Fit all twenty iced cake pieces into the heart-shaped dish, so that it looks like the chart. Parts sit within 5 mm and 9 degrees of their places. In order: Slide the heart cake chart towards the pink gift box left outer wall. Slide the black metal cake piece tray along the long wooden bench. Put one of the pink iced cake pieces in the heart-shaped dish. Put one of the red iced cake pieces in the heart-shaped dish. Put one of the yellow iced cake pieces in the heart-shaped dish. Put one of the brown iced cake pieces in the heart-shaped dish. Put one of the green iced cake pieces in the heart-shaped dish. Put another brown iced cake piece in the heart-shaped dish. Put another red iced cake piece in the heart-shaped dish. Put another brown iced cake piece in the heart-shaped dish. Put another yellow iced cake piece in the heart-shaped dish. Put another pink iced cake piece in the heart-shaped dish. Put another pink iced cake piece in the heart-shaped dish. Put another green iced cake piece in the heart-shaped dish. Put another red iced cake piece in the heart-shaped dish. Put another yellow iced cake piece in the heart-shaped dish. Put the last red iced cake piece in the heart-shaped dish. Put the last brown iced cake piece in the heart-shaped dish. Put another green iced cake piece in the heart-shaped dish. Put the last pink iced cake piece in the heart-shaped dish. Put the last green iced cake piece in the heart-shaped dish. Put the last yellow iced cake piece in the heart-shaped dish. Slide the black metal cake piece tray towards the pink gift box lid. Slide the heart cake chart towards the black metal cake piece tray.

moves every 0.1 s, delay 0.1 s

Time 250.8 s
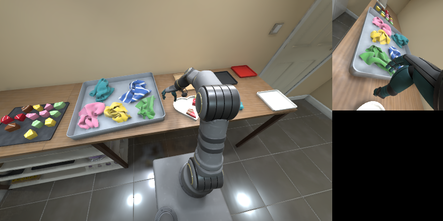C552 R501629370501600500405500530058t513504605i518575605m503575605e528553293 E490552

R448497476499475500500
R448499476500475500500t500499500m500501501
R448500476500476500500
R448500476500476500500t500499500i500501500m500501500e483505505
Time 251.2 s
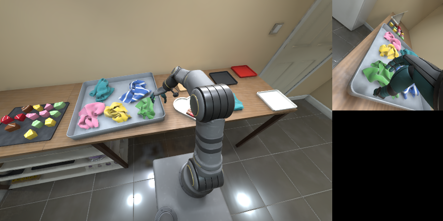C552 R485628363501600500400501504059t513504605i518575605m503576605e525553293 E490552

R447500476500476501500t500499500
R447500476500475501500t500499500m500501500
R448500476500475501500t500499500
R449500476499475500500t500499500
